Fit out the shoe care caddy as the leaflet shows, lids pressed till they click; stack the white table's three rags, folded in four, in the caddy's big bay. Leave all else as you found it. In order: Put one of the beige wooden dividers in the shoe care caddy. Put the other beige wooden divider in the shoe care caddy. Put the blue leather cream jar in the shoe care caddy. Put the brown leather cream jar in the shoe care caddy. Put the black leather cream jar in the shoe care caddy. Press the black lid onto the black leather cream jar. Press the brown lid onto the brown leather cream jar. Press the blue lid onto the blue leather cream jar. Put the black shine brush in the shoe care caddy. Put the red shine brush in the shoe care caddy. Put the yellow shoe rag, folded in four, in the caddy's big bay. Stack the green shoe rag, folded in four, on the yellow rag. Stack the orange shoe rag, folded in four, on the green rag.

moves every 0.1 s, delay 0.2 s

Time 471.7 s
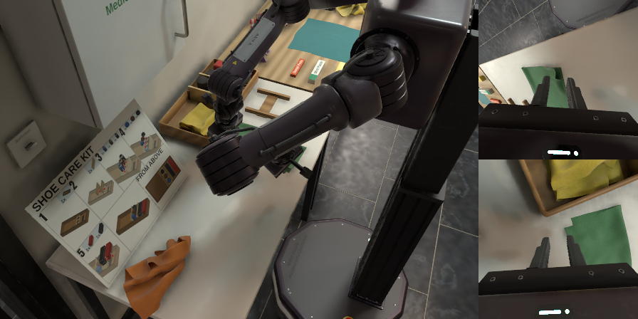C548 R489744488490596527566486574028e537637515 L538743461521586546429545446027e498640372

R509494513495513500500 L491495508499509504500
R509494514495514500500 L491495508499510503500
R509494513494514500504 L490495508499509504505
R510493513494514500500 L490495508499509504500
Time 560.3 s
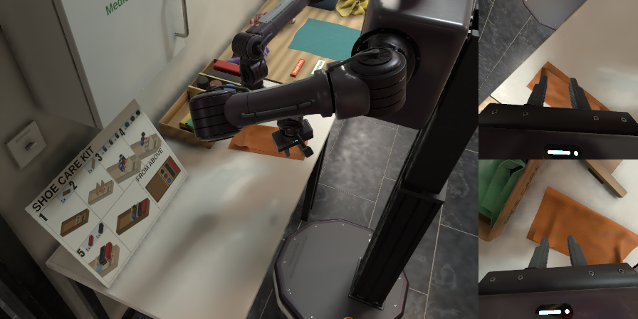C548 R511738504498600504595501530031e558642551 L544739474516594530407525472035e491637401

R519502509494514499497 L487501509497513506503e500490521
R518502510494514499500 L487501508497513506500e501491520
R518503509495514500500 L487501508497513506500
R518504508495514500500 L487502508497513506500
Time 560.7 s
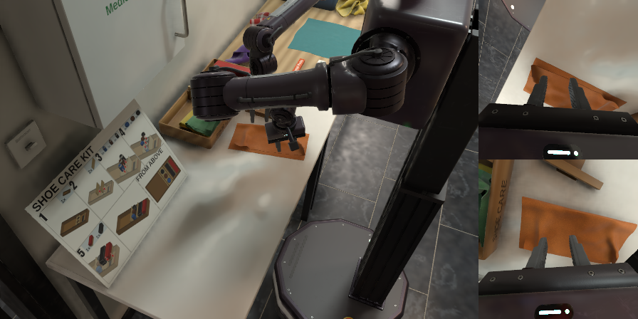C548 R519739508498600496600502507036e568644559 L538740478512597523402515490035e491633410

R517505507495513499500 L486504509497512506494
R515510504496511499500 L486510511497512506500
R513515500496509500500 L486514513497512505500
R510516498497507500500e508505501 L487516512498510504504
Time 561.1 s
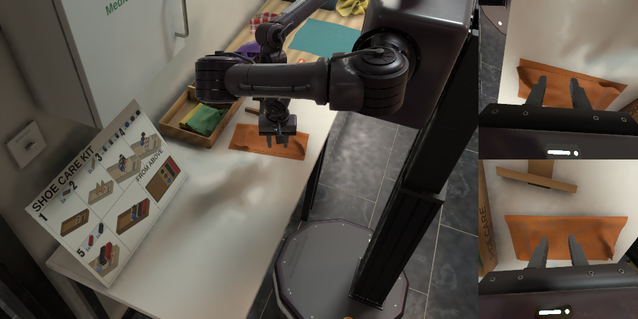C548 R527741512497599489599501486033e579645565 L531742483507598516401506509038e492630419

R507515498498505500500e503504499 L489515510499508504500
R505510497499503500500 L493509505499505503500
L497503502
R501500498
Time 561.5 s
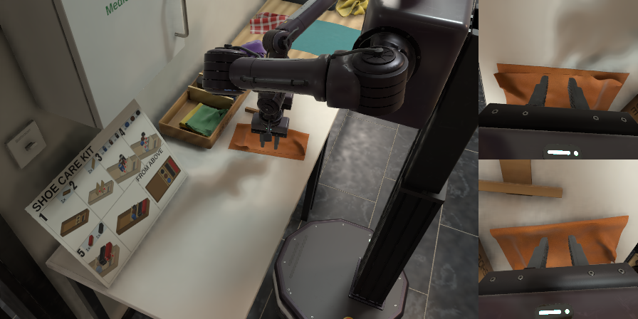C548 R531749512496599485597500477033e584647566 L526749488503599512403500523032e496632428

hold
hold
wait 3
R500499498 L500499498
hold
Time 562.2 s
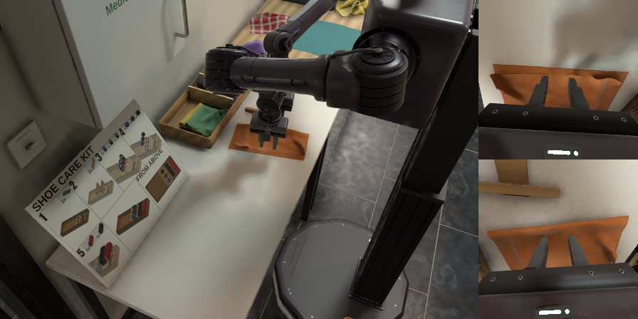C548 R531749512496599485597500476033e584648566 L525749489503599512403500524032e496632429

hold
hold
L501500499
R501501499 L501502499
R501505500 L500506498
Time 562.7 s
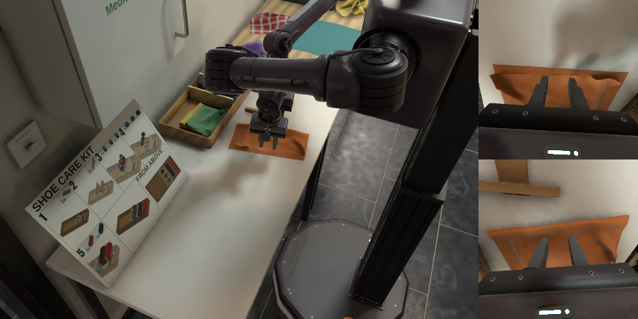C548 R531749511496599485597500476033e584648566 L525749488503599512403500524032e496632429

R501509500 L500509497
R501511499 L500510497e502512497
R500510499 L500510498e502514495
R500506499 L500507498
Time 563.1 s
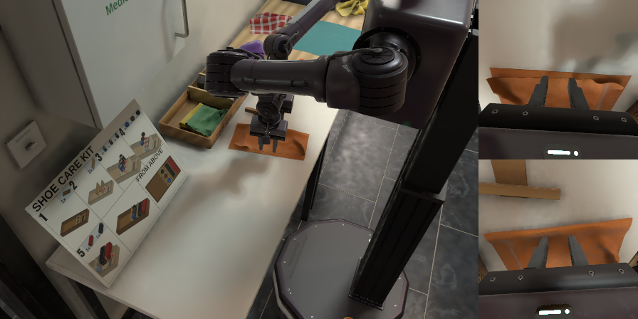C548 R531752512496599485597500476033e584649566 L525752488503599512403500524032e497634429

R501502499
R501500499
hold
hold
R500500499 L500500499
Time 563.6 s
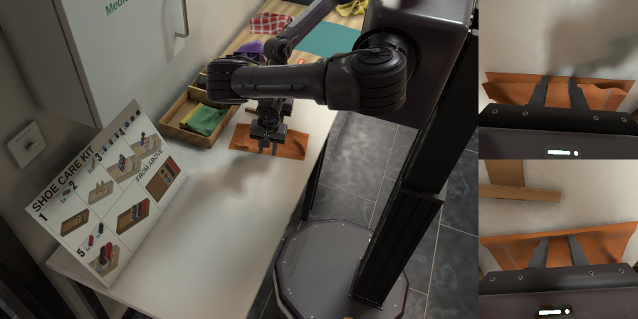C548 R531755512496599485597500476033e583650565 L525755488503599512403500524032e497638428

R500501499 L501501499
R501502498 L501501499
R501503498 L500501499
R500504499
R500503499 L501500499
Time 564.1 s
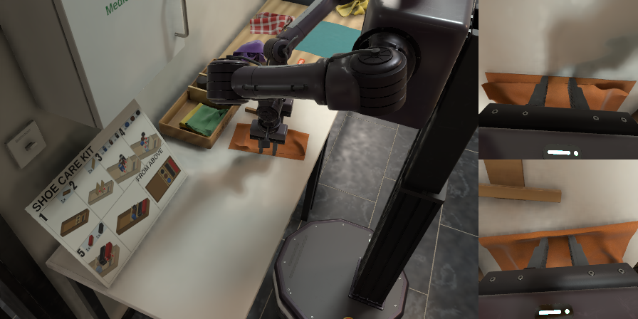C548 R531755512496599485597500476033e583650564 L525755488503599512403500524032e497638428

L501501499
R500503500
hold
L500501500
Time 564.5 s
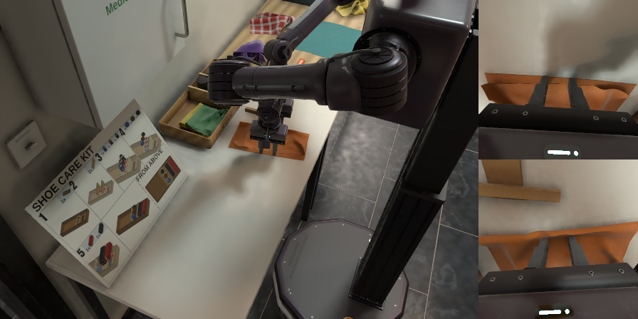C548 R531756511496599485597500476033e583651564 L525756488503599512403500524032e498639428

R500502500500501500495 L500501500500501500495
L500501499
R501502500500500500500 L500501499500500500500
hold
R501503499500500500496 L500501499500500500497
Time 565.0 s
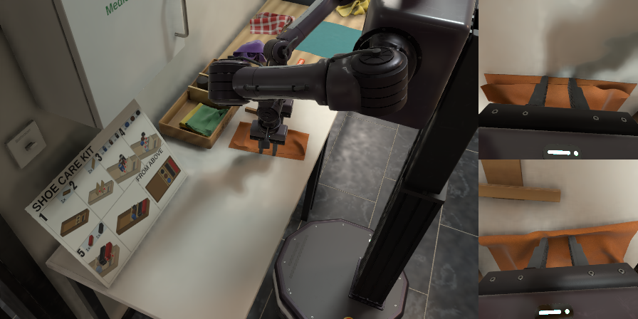C548 R531756511496599485597500476033e583651564 L525756488503599512403500525032e498639428

hold
R501502499
L501502499
R501502499500500500495 L501501499500500500495
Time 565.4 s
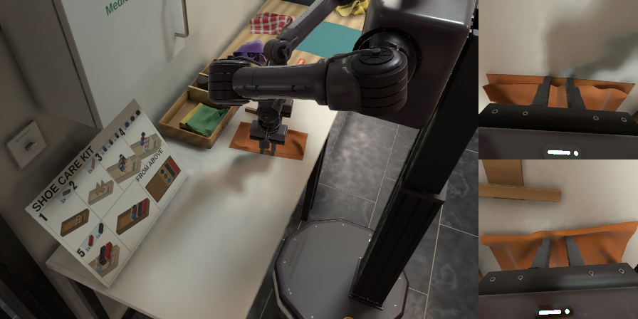C548 R531756511496599485597500476024e583651564 L525756488503599512403500524025e498639428

hold
R501503500500500500497 L501501499500500500496
hold
R501502500500500500497 L501502499
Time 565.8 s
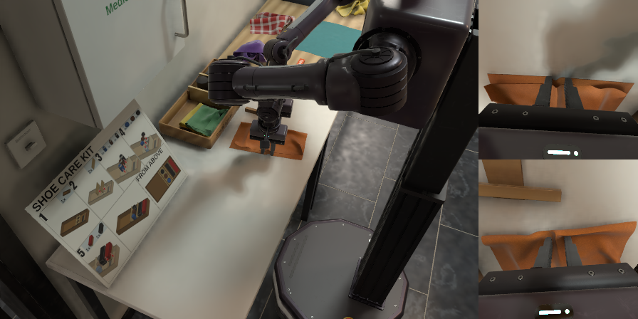C548 R531756511496599485597500476017e583651564 L525756488502599512403499524016e498639428

hold
R501503500500500500495 L501502499500500499495
hold
R501503499500500500497 L501501498500500500497
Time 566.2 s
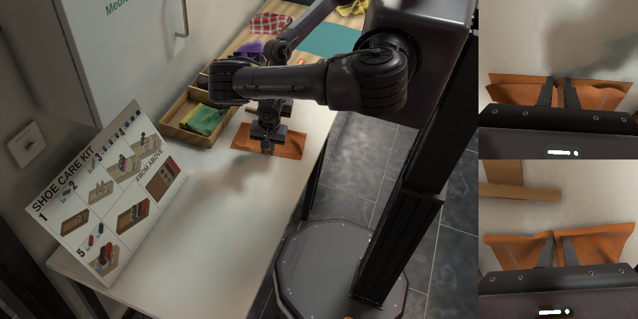C548 R531756511496599485597500476009e583651564 L525756488502599512403500524011e498639428

R501502500
R502502500500500500505 L501502499
hold
R502503499
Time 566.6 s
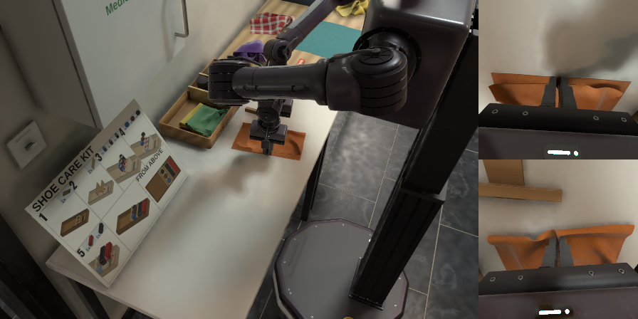C548 R530756511496599484597500476003e583651564 L525756488503599512403500524007e498639428

hold
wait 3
R502502500
hold
hold
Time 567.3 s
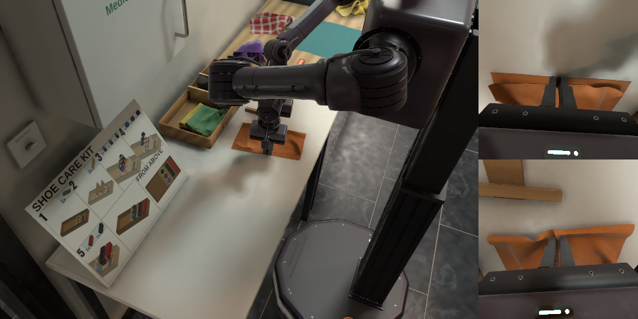C548 R530756511496599484597501476007e583651564 L525756488503599512403500524007e498639428

R502503499501500499497 L501502498500500500497
hold
hold
hold
hold
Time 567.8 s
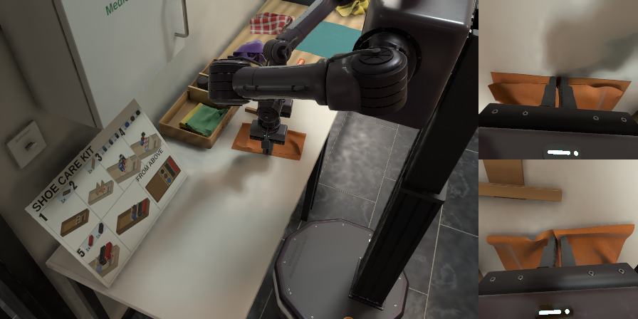C548 R531756511496599485597500476007e583651564 L525756488502599512403500524003e498639428

R502502500500500500497
R502503500 L501502499500500500497
hold
R502503500500501500504
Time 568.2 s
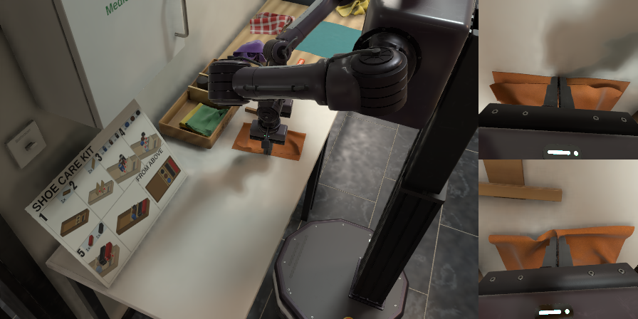C548 R530756511496599485597500476002e583651564 L525756488503599512403500524002e498639428

L500502498500500499504
hold
hold
R502503500500500499500
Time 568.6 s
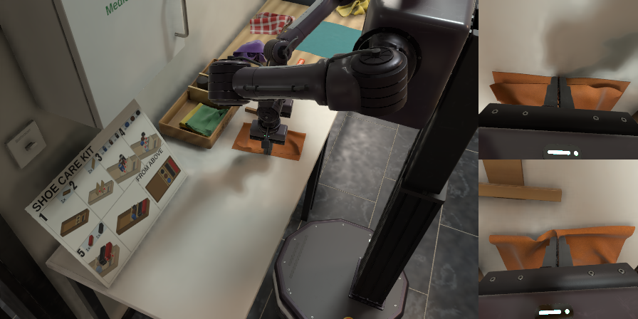C548 R530756511496599485597501476002e583651564 L525756488503599512403500525001e498639428

hold
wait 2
R502502500 L501502499
R502501500 L501501499
R502499500 L501498499
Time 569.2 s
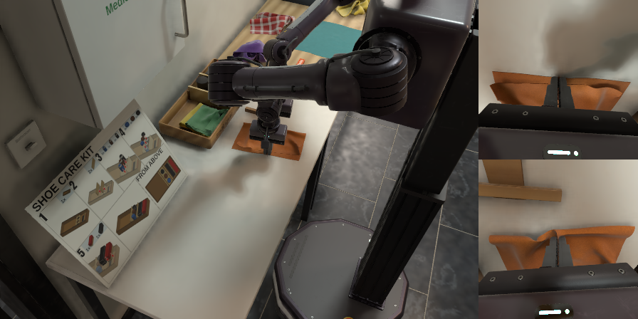C548 R530756511496599485597500476002e583651564 L525756488503599512403500525002e498639428

R502495500 L500495498
R501491499 L500491498
R501488499 L501488499500499501500
R501487499 L501487498
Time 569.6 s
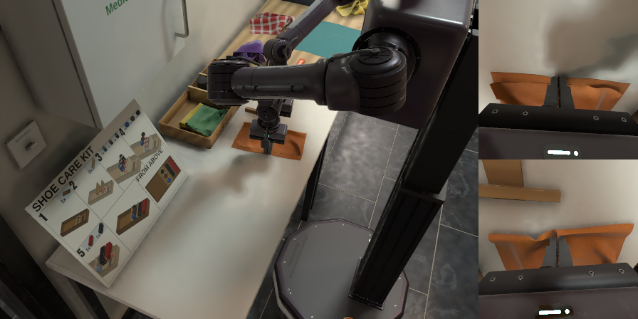C548 R531755512496599485597500476002e583650564 L525755488503599512403500525002e497638428

R500487499 L500488498
R500487499 L500488499
R500488499 L500488499
R501490499 L501490499
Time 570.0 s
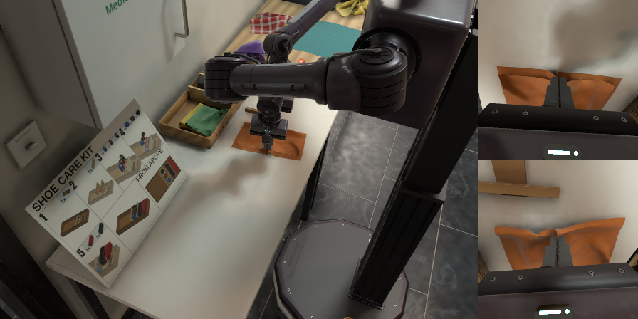C548 R531750511496599485597500476002e584648566 L525750488502599512403499524002e496635427

R501492499 L501492499
R501495499 L500495499
hold
R500499499 L501499498
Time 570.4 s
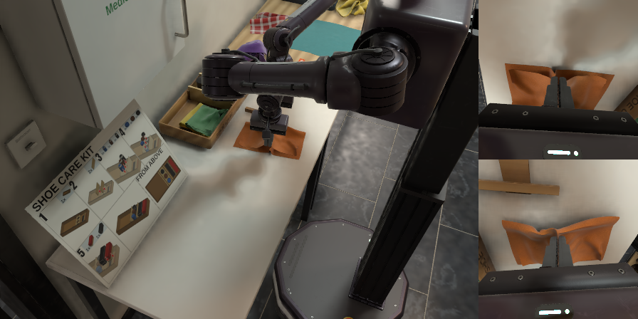C548 R531745511496599485597500476002e585647567 L525745488502599512403499524002e495633426

L501499498
hold
hold
hold
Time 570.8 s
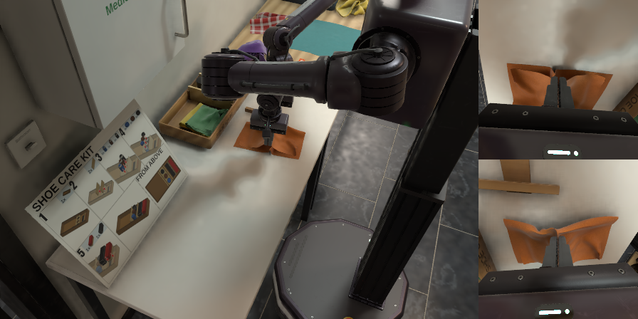C548 R531745511496599485597500476002e585646567 L525745488502599512403500524002e495633426

hold
R501500499 L501501499
R501503499 L502503499
R502506499 L502505499
R502508499 L503507498
R502509499 L504508498e502503504
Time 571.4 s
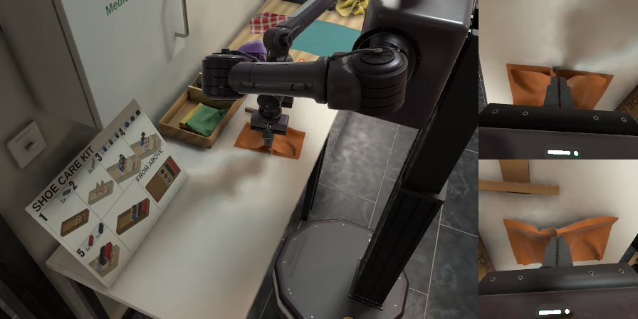C548 R531746511496599485597500476002e584647567 L525746488502599512403500524002e495633426

R502509499 L503507499
R502507499 L502506499
R501504498 L502504498
hold
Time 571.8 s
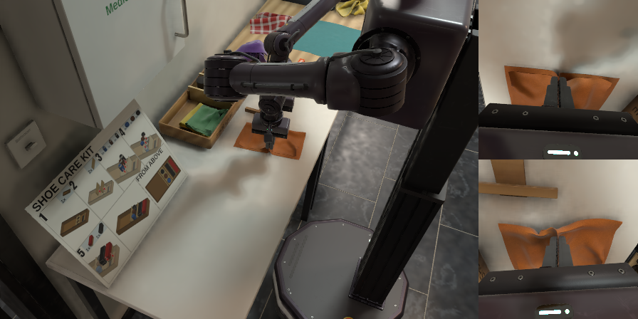C548 R532750512497599485597500476002e585649566 L526749488502599512403500524002e496635427

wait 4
L501500499500500500514
L501500499500500500513
hold
L500500499
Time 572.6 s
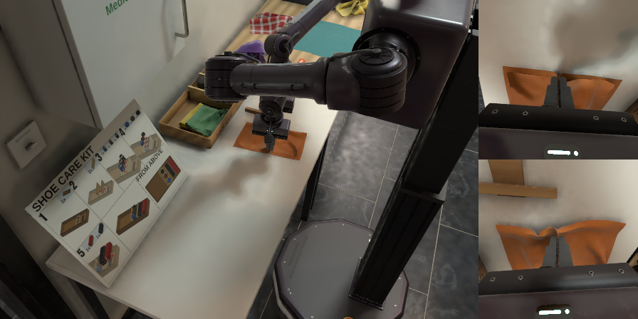C548 R532751511496599485597500476002e585649566 L527750488502599512403500524002e496636427

hold
hold
L501499499500500500513
L501500499
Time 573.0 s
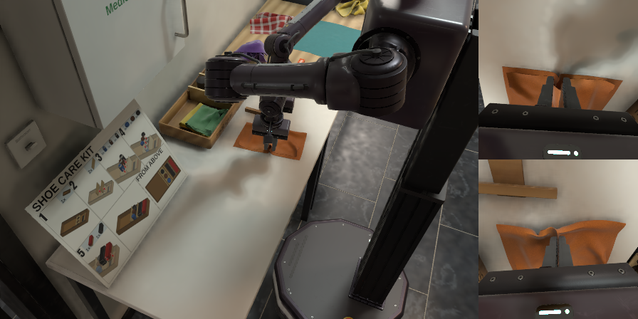C548 R532751511496599485597500476002e585649566 L527750488502599512403500524015e496636427

hold
hold
hold
hold
hold
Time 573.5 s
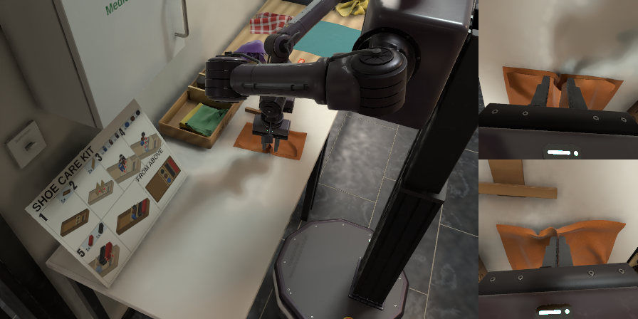C548 R532751511496599485597500476002e585649566 L527751488503599511403500524028e497636428

hold
L500499499500500500505
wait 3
L500500499501500500505
L500500499501500500497
L501500498500500500500
L501499499
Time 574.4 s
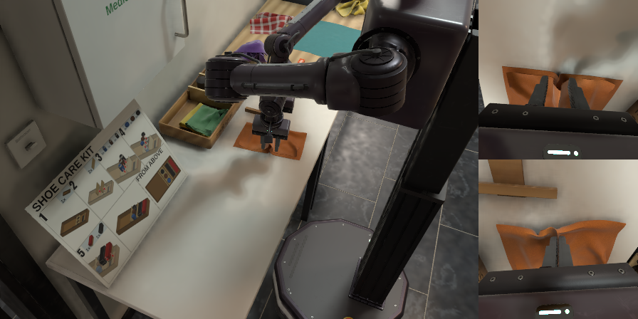C548 R532751511496599485597500476002e585649566 L527751488503599512403500524033e496636427

hold
hold
hold
hold
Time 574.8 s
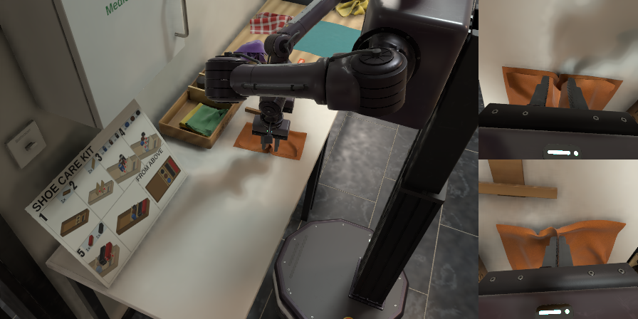C548 R532751511496599485597500476002e585649566 L527751488503599512403500524030e496636427

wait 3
R500500499 L501500499
R500501499 L501502499
R501503499 L500504498
R501505499 L500506498
R501506499 L500507499
R501505499 L501507499
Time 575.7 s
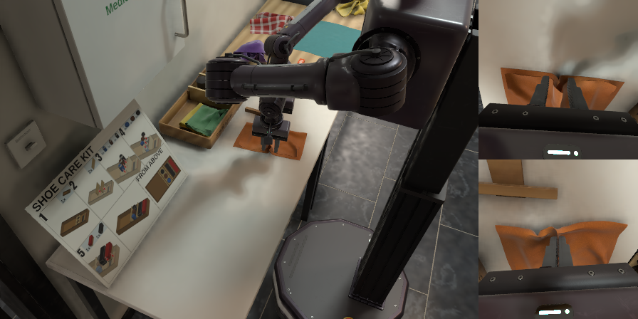C548 R532752511496599485597500476002e584650565 L527752487503599512403500524030e497637427

R501503499 L501505499
R501501499 L500502499
L500501498
L501500498
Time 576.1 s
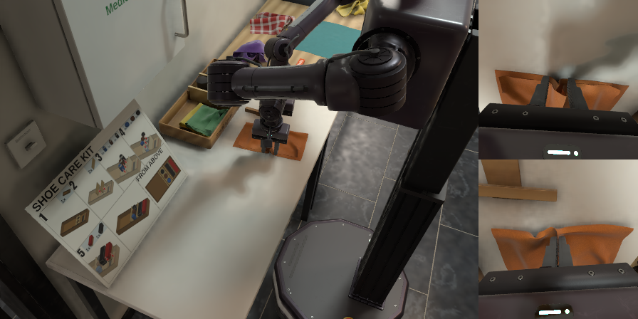C548 R532754511496599485597500476002e584651565 L527755488503599512403500524030e497639428

hold
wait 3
L500500500
L500501501
L501501501
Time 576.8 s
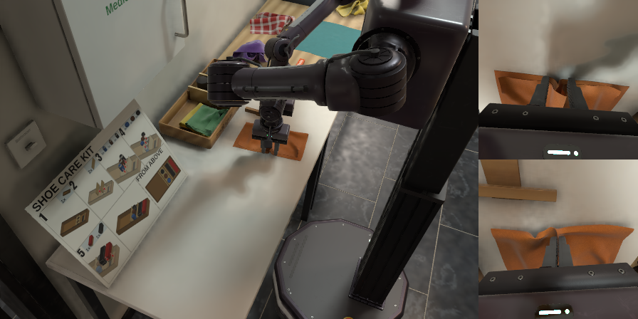C548 R532754511496599485597500476002e584651565 L527755487503599512403500524030e497639428

hold
L501500500
hold
hold
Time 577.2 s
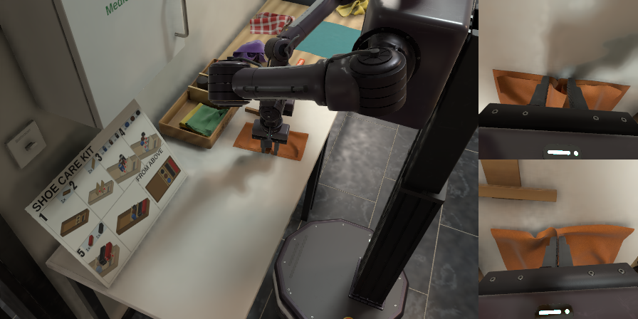C548 R532754511496599485597500476002e584651565 L527756488503599512403500524030e498639428

hold
L500499499500500500495
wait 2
L501500499
L501500499500500500495
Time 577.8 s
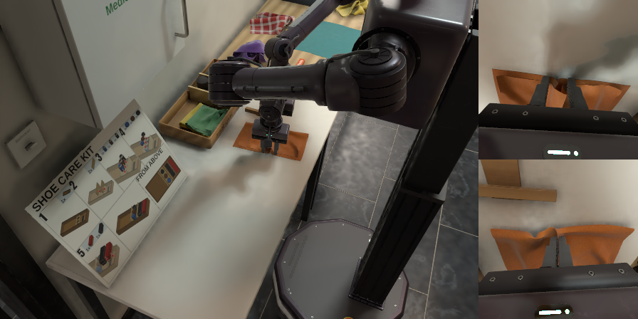C548 R532754511496599485597500476002e584651565 L527756488503599512403500524026e498639429

hold
L501499499500500500495
hold
L500499499501500500495
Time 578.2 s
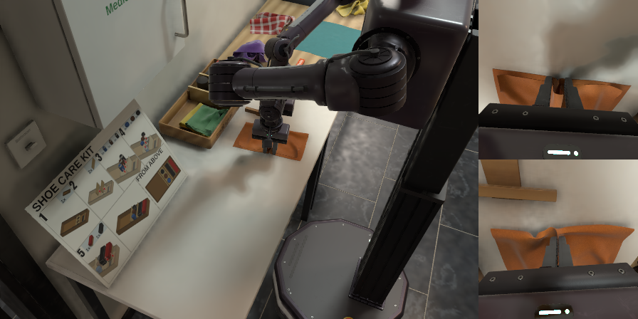C548 R532754511496599485597500476002e584651565 L527756488503599511403500524015e498640429

hold
L500500498500500500497
hold
L501500499500500500497
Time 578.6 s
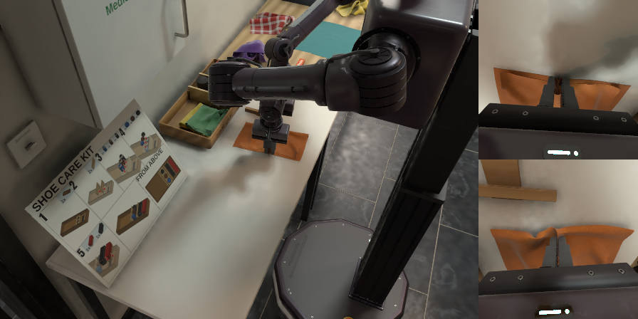C548 R532754511496599485597500476002e584651565 L527756488503599512403500524009e498640428

hold
hold
hold
L500499499500500500497
hold
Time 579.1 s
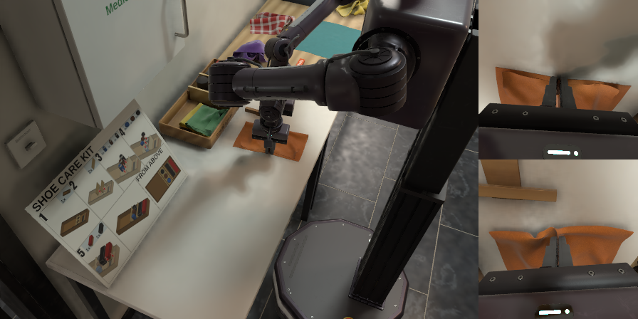C548 R532754511496599485597500476002e584651565 L527756488503599512403500524005e498640428

hold
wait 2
L501498499500500500504
R500496499 L501495499
R501492499 L500491498
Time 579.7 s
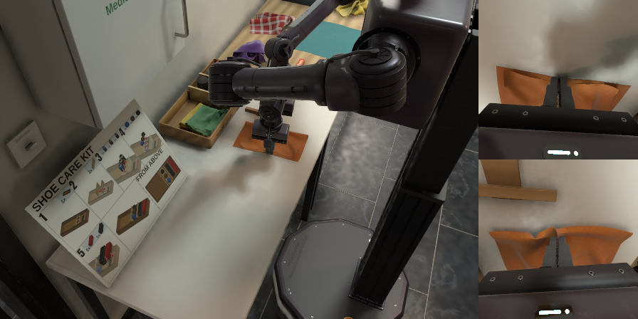C548 R532754511496599485597500476002e584651565 L527756488503599512403500524003e498640428

R501489499 L500488498
R501487499 L500486499
R501487499 L500485499e497489500
R500487499 L500486498
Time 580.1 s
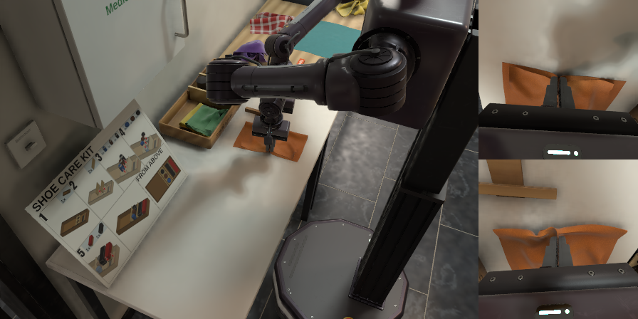C548 R532751511496599485597500476002e585649566 L527752488503599512403500524003e497638428

R500489500 L500488498
R500492499 L500490499
R501495499 L500493499
R501497499
